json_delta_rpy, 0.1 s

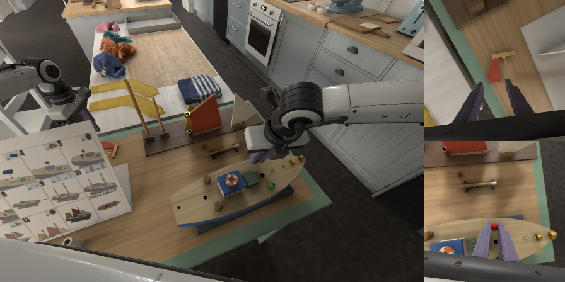R 451 -73 139, 25 7 -97, 28 -96 0, 15. L 506 531 71, 0 -1 -100, -98 -21 0, 50. Base. Head 9 51. Camera 145 13 572, 62 10 -77, 16 -99 0

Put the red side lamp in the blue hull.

{"right": {"position": {"x": 0.3, "y": -0.2, "z": -0.5}, "grip": 0.09}}
